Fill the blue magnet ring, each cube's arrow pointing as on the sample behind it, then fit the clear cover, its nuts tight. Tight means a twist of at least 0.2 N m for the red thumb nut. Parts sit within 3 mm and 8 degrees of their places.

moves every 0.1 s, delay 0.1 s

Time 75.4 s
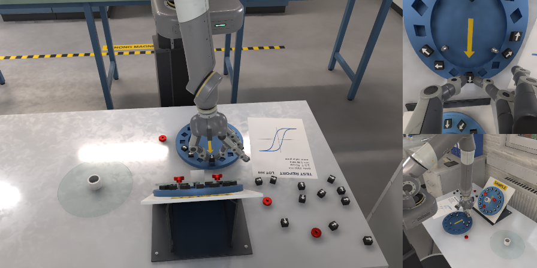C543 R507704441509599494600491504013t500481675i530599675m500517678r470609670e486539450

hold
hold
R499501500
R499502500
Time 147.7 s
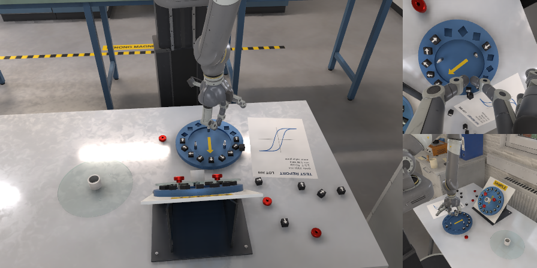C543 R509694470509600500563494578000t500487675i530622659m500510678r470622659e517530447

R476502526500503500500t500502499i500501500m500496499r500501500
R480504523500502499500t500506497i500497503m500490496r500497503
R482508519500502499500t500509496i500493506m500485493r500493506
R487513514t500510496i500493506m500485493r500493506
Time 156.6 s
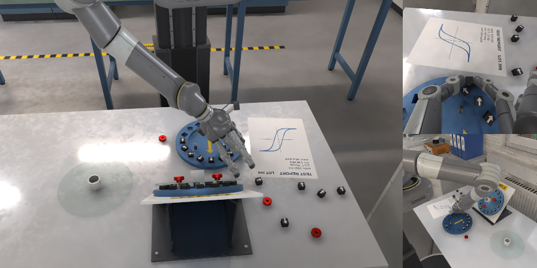C543 R532706455566575501505497400016t500478677i530625657m500517679r470622659e423580459

Rt500507497i500498501m500490496r500501499
Rt500512495i500494505m500482493r500497502
Rt500516494i500493506m500478491r500493505
Ri500492506m500480491r500492506
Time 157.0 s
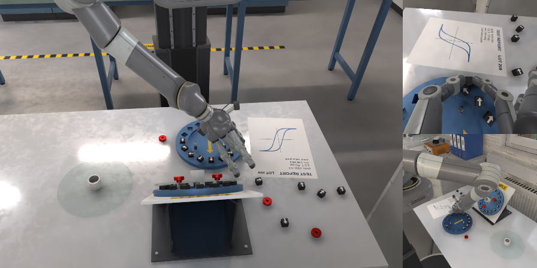C543 R532706455566575501505497400013t500478676i530622659m500515678r470620661e423580459

Ri500492506r500495504
Ri500492506r500498501
Ri500492505
Ri500492505r500499500
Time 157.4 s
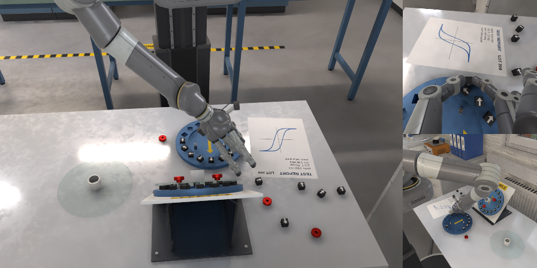C543 R532706455566575501505497400012t500479676i530613666m500514678r470609669e423580460

Ri500492505r500495503
Ri500492505r500493504
R499501498i500492505r500493504
R499498499
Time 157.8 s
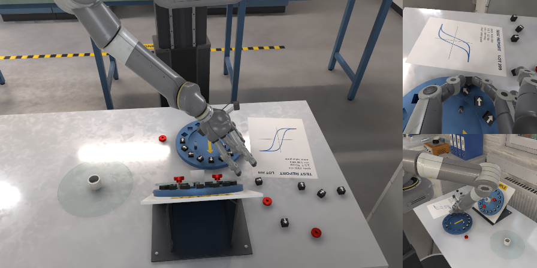C543 R532706455566575501505497400012t500479676i530604672m500514678r470605672e423580460

R499493499r500496502
R499488500t500512496i500499500m500485494r500496502
R500485501t500508497m500491496r500496502
R500484500t500507497i500499500m500492497r500497501
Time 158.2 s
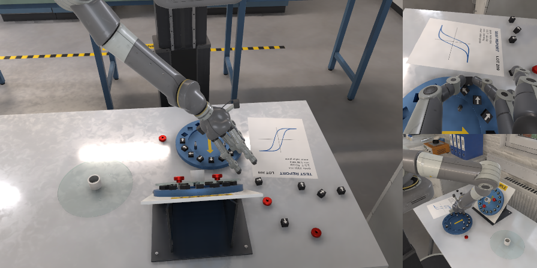C543 R532703455566575500504497400012t500479676i530598676m500515678r470600674e423577459

R500486500i500498501m500491497
R500493500i500497501r500498501
Rr500498501
R500500500
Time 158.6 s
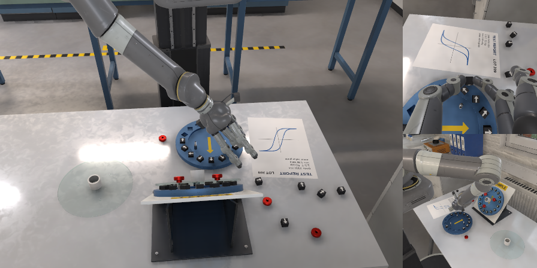C543 R531698455566575500504496400013t500480676i530596676m500516678r470596676e422572459

hold
R498498500
R493492500499499502500
R486487499497497505500
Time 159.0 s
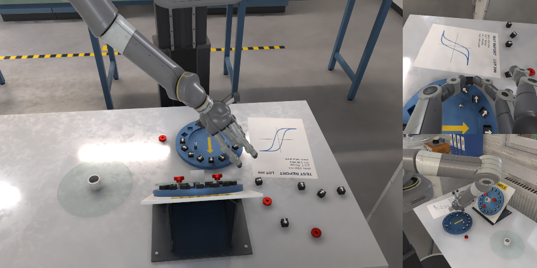C543 R531697455566575500504497400013t500480676i530594676m500516679r470595676e422572459

R476490498494495507500
R469495498493494509500t500506498m500489496
R466498498493494511500
R468499497493494512500t500507498m500487495
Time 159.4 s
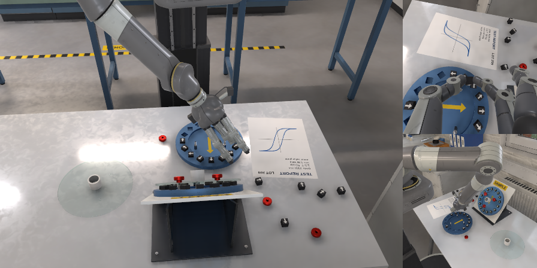C543 R521693454558582498512489401013t500480676i530594676m500516678r470595676e423559458

R471501499493493513500t500508497m500485494
R473501500492493513500t500510496m500483493e521475489
R474500500493494513500t500512496m500482492e523477490
R473500499494494514500t500513495m500480491
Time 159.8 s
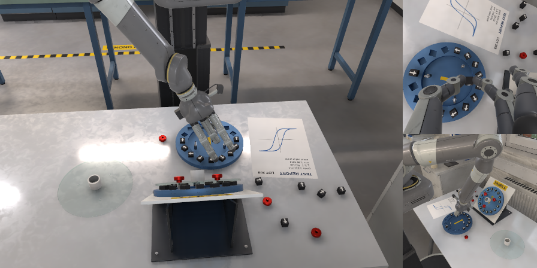C543 R508694454543590493524481405013t500480676i530594676m500515678r470595676e430547455

R474500499494494514500t500514495m500479490
R476501499494494514500
R475502500494494514500
R475501500494494515500t500513495m500479491
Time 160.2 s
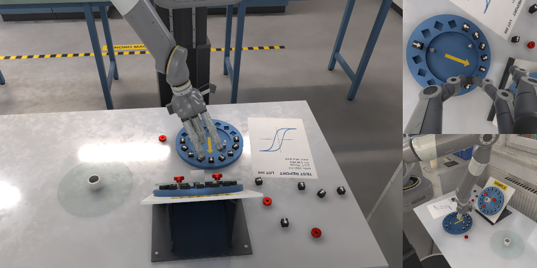C543 R496694453525596487536478409012t500480676i530594676m500515678r470595676e442538450

R475501501495495515500
R474501501495495516500
R472501501495495516500
R471501500495496516500e532503489
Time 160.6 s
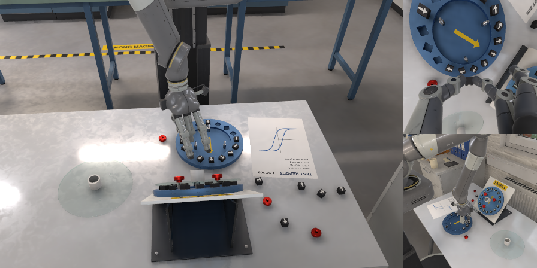C543 R485695454505598480548480415012t500480676i530594676m500515678r470595676e456535445

R470502501496497516500
R470505503496497515500
R471509501496497515500
R474513500497498514500
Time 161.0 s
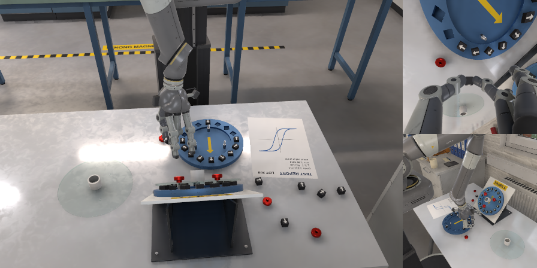C543 R471696454486595473557486419012t500480676i530594676m500515678r470595676e468537441

R483517500498498511500
R492519500498499508500
R498520501499500505500e513528494
R501518500499500503500e507523496
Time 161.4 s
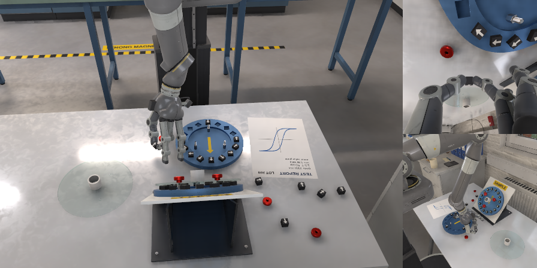C543 R463702454472591469561492421012t500480676i530595676m500515678r470595676e477549437

R501514500t500511497m500483493r500499500e504518498
R501510501t500506498i500499500m500489496e502511498
R501505500m500490496e501505499
Re500502500
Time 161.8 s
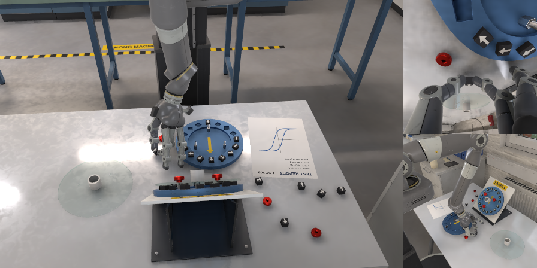C543 R463709454469590468561493421012t500480676i530594676m500515678r470594677e479556436

Ri500501500
hold
Rt500504499m500493498
Rt500501500i500499500m500498500
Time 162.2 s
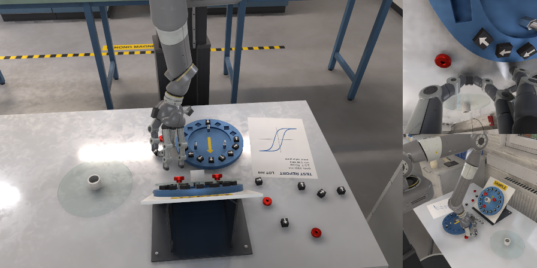C543 R464709454469590468561493421013t500479676i530595676m500516678r470594677e479557436

Rt500499500m500501500
Rt500498500m500502500
Rt500496499m500503499
Rt500494499i500504498m500507499r500504498
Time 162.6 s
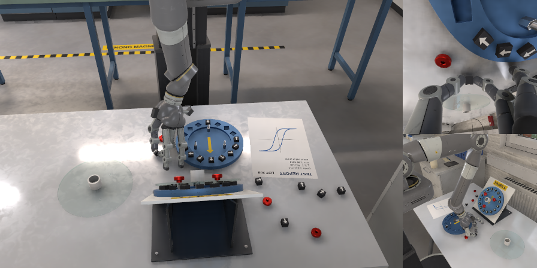C543 R464709454469590468561493421016t500478676i530593676m500518679r470594677e479557436

Rt500493500i500517491m500508500r500516492
Rt500496500i500520489m500506500r500520489
Ri500517490r500519488
Ri500516489r500515489
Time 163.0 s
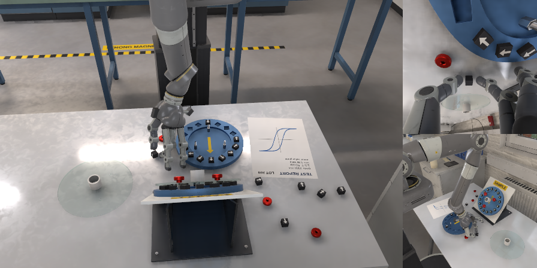C543 R464709454469590468561493421029t500472676i530607670m500525678r470607670e479557436

Rr500512491
Ri500509493
Rr500504497
Rr500501499
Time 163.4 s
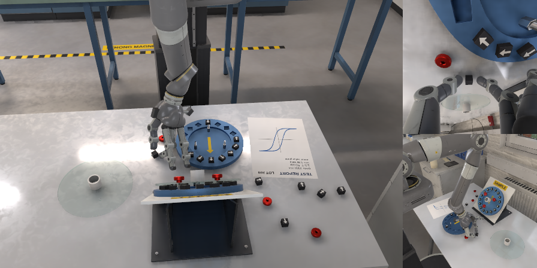C543 R464709454469590468561493421030t500472676i530622659m500526678r470623658e479557436

hold
R499500500502500498500i500501499r500501499
R498499498506499493500r500502498
R496497496509499489500
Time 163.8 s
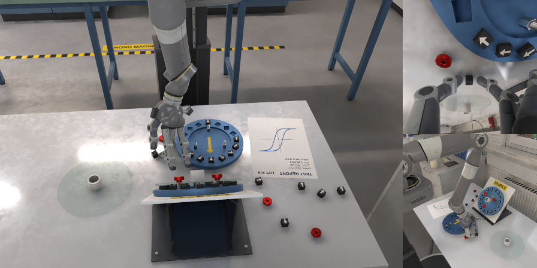C543 R464709454472591470561493421030t500472676i530624657m500526678r470623659e478556436

R495497496511499487500
R495497497511499486500r500503497
R495497497511499486500
R495498497512499485500
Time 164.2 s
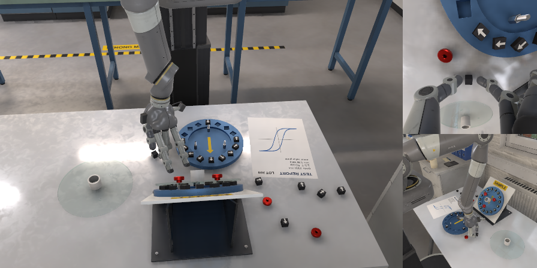C543 R462708452490598485561494421030t500472676i530625657m500526678r470623659e463546440

R495500496512499485500
R494501495511499486500
R495500496511499486500
R495500497511499486500
